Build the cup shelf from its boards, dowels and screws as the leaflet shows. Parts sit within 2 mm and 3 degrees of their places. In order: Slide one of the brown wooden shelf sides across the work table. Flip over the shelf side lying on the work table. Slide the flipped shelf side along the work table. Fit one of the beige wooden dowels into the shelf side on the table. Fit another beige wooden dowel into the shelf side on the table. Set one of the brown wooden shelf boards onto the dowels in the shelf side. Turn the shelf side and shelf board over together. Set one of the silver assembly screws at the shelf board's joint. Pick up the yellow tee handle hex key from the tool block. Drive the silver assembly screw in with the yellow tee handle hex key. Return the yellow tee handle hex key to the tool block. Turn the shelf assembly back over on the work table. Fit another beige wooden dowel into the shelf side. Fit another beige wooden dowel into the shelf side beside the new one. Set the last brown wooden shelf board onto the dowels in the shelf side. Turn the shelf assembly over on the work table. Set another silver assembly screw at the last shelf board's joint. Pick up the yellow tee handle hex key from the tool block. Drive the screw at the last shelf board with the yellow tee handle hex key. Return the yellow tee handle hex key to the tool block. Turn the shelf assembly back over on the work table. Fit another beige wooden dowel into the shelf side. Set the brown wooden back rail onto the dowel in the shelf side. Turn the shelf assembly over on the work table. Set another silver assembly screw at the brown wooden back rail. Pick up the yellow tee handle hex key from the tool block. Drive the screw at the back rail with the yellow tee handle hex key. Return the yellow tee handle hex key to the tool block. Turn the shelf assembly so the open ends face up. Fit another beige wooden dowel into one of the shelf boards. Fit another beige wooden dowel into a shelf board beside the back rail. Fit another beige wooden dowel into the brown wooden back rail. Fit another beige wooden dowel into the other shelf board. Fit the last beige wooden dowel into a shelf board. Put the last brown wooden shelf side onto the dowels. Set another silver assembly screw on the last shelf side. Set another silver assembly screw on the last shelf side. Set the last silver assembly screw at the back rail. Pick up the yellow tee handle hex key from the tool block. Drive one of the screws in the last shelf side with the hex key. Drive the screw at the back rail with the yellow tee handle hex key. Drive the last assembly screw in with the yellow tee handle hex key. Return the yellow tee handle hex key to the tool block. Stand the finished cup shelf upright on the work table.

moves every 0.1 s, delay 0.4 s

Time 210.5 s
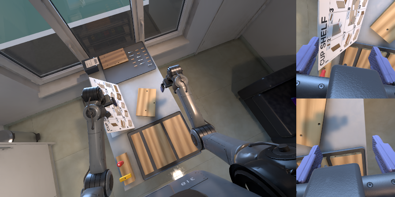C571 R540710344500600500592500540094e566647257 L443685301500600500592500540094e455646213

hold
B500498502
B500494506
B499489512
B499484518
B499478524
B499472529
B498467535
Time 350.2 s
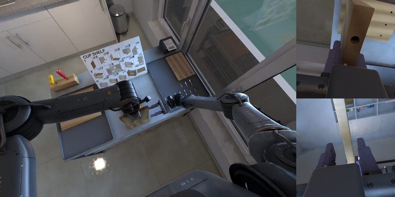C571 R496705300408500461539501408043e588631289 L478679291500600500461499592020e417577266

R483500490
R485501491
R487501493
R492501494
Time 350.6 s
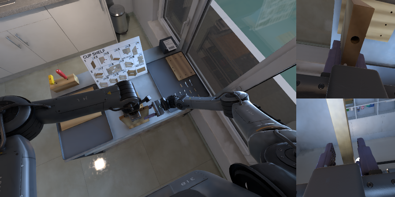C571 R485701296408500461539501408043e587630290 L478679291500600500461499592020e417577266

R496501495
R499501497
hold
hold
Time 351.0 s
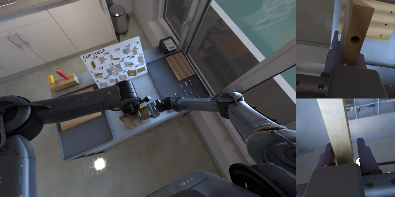C571 R479701293408500461539501408043e583632290 L478679291500600500461499592020e417577266

hold
hold
R502501497
R502502496
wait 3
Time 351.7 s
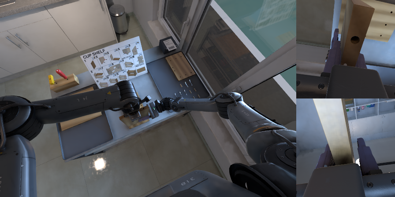C571 R478701292408500461539501408043e583632290 L478679291500600500461499592020e417577266

R501500498499501500460
R501500498499501500460
R501501498500500500460
R501501498
R501501498500500500464
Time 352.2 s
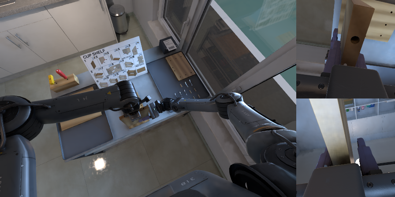C571 R478701292408500461539501408043e583632290 L478679291500600500461499592020e417577266

hold
hold
hold
hold
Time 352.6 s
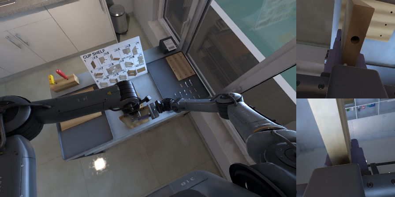C571 R478701292408500462538501408020e583632289 L478679291500600500461499592020e417577266

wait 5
R501502499
R501504499
R501507499
R501510499
R501511499
R501512499 L499515494
R501513498 L499515494
R501513498 L499515493
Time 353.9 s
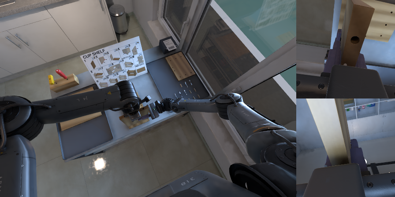C571 R478702292408499462538501408020e582633289 L478679291500600500461500592020e417577266

R501513498 L499516493
R501513498
L499515493
R501513498 L499516493
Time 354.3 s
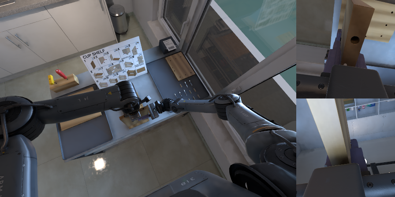C571 R478703292408499462538500408020e581633289 L477680291499600500461500592020e417577266

hold
R501513498
hold
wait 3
R501513498
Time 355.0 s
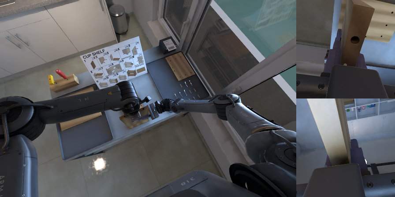C571 R478704292408500462538501408020e581633289 L478681291499600500462500592020e417578266

hold
hold
R501512498
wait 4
R501511498 L499514493
R501509498 L499512493
R501506498 L499510493
R500503498 L499507493
R500501499 L499505494
R500500499 L499504494
L498503495
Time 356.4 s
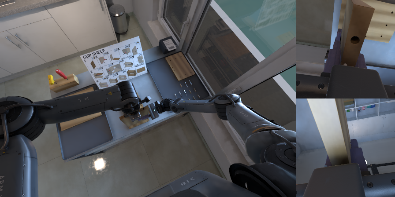C571 R478704292408500462538501408020e581633289 L478681291499600500462499592020e417578266

hold
hold
hold
L500498500500500500500
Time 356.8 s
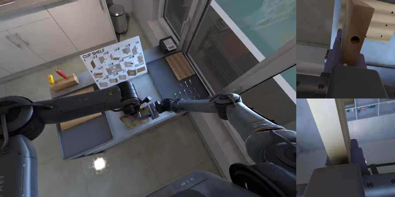C571 R478703291408500462538501408020e582633289 L478680291499600501461499592020e417577266

hold
hold
hold
L500498500500500500500
hold
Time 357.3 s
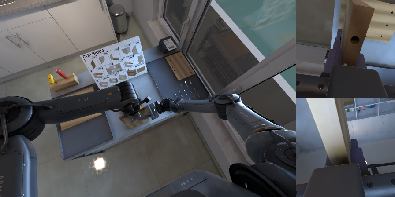C571 R478703291408500462538501408020e581633289 L478680290499600500461499592020e417577266

hold
hold
L500500500500500500527
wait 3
R500500501
hold
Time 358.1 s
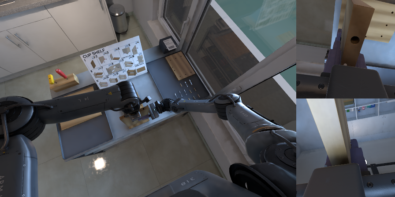C571 R478704291408500462538500408020e581633289 L478680291500600500461500592020e418578266

hold
hold
L499501500
L498501498500500499500
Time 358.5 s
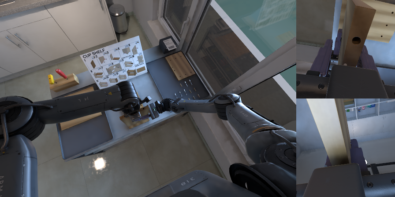C571 R478704292408500462538500408020e581633289 L478680291500600500461500592047e417577266

L497500496501500497500
L495495496503500494500
L493490496504500491500
L491488496505500488500
L491488496506500485500
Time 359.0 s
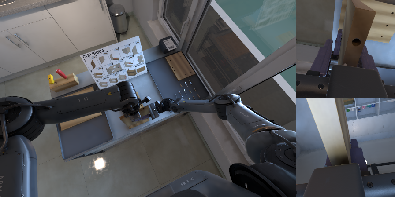C571 R479703292408500462538500408020e581633289 L477680290500600500461500592047e417578266

L491491496506500484500
L491494497506500484500
L492495497507500484500
L492495497507500484500
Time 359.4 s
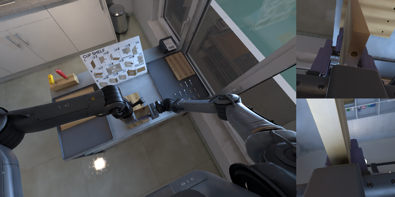C571 R479703292408500462538500408020e581633289 L474677288513599506461500592047e403577259

L492494497507500483500
L492494498507500483500
L493496498507500484500
L494498498507500484500
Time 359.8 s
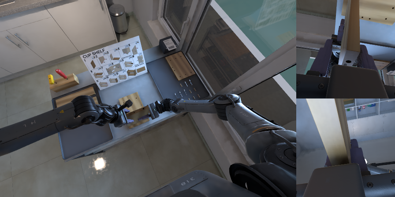C571 R479703292408499462538500408020e581633289 L470673287537592515461500592047e386580242

L495503498506500484500
L496507498506500485500
L497512499507500485500
L497515499507500484500
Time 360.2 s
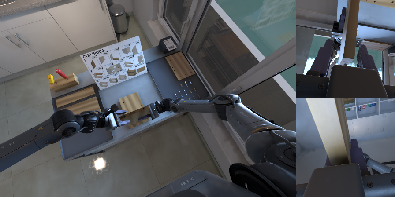C571 R479703292407499462538501407020e581634289 L467671286558578524462500592047e375585224

L498515500506499484500
L498515500506499484500
L498515499507500484500
L498516498507500484500
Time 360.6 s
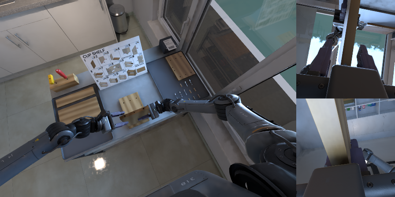C571 R478703292407499462538501407020e581634289 L465674285574559531462500592047e373592214

L500519500507500485500
L502523501507500486500
L506528502506499486500
L510532503505499488500
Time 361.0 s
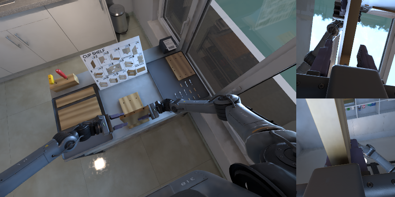C571 R478703292407499462538501407020e581634289 L464680285586536536461500592047e376602210

L514531504504500491500
L515527506502500493500
L514520507501499496500
L513513506
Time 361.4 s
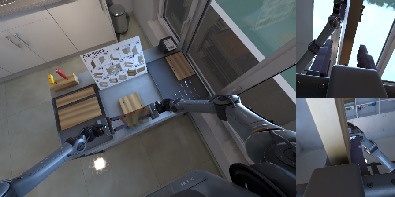C571 R478703292407499462538500407020e581634288 L465690286592512538461500592047e385618211

L509507505
L506504502
hold
hold
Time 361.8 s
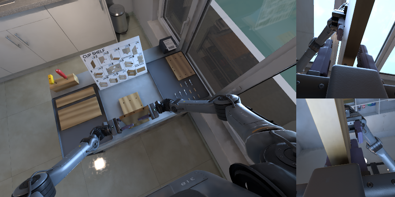C571 R478703292407498462538501407020e581634288 L471702288592500538462501592047e401632214

L500500500
hold
hold
hold
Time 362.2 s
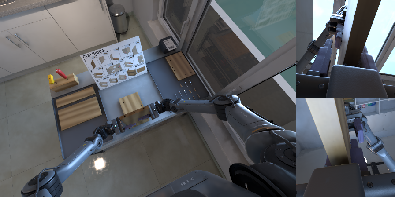C571 R478703292407498462538501407020e581634288 L474704289592500539461500592047e404634215

hold
hold
L500499500500501500460
L500498501500502500460
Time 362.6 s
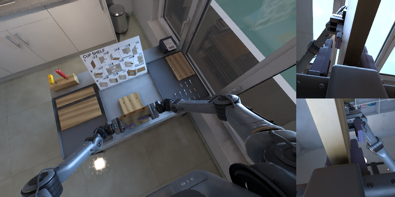C571 R478703292407498462538500407020e581634288 L474704289592500539461500592047e404634215

L501499501501501500460
L501500500500500500460
L501500499500500500471
hold
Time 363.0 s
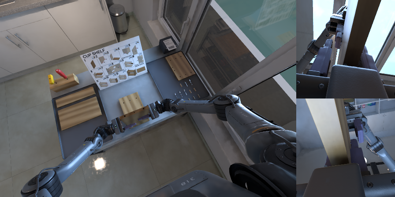C571 R478703292407498462538501407020e581634288 L474704289592500538462500592047e404633216

hold
hold
hold
hold
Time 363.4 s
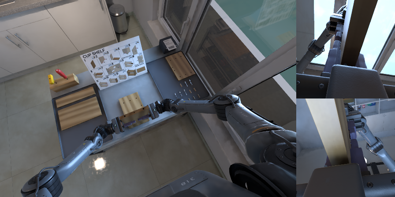C571 R478703292407498462538501407020e581634288 L474704289593500538462500593021e404633216

hold
R500498500 L500497499
R501494500 L500494499
R500488501 L500489501
R499482502500500499500 L499483503500501500500
R498476502497499498500 L497477503497500499500
R497471501494499497500 L497471502494500498500
R496466501491498496500 L496467501491500497500
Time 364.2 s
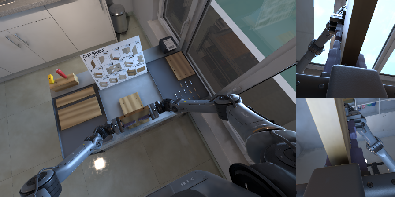C571 R479702291408499462538500408020e582633289 L474703289592500538462501592021e403633216

R496463502488498495500 L496465502488499495500
R496466501486498495500 L496467501486500494500
R497471501486499495500 L497472501486500494500
R497478501485499495500 L497479500486500493500
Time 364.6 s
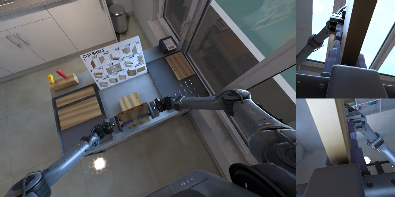C571 R478693292407500462538493408020e589628292 L474693289592500538462507592021e395627214

R498484501485499494500 L497485501486500493500
R498487501485500495500 L497489500486501493500
R497490501486500495500 L497491500486501494500
R497489501486499495500 L497490500486500494500
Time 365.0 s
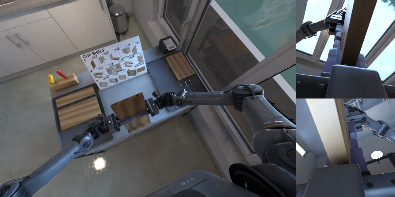C571 R476679292408500461537470412020e596622295 L472679290592501539462531587021e387620209

R497489501485499495500 L496490500485500493500
R498491501485500494500 L497491501485500493500
R498492500486500495500 L497492501486500493500
R499495501491500497500 L498495501492500496500
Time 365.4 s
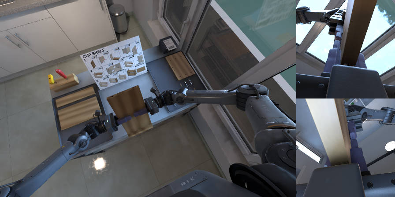C571 R475673292408500461533446422020e598621295 L471674290592501539467554577021e384618207

L498498501498500498500
R500499500 L499499501
hold
R500499500499499501500 L499499500499500499500
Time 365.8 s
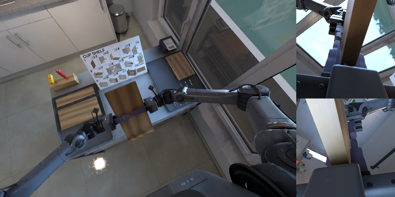C571 R474670292408500461527427438020e599621294 L470670290592501539473574562021e383617204

R498499500493499498500 L498499501493500496500
R497499501487500495500 L497499501487500493500
R497501501484500494500 L496501501485500493500
R496503501484500494500 L496503501485500493500
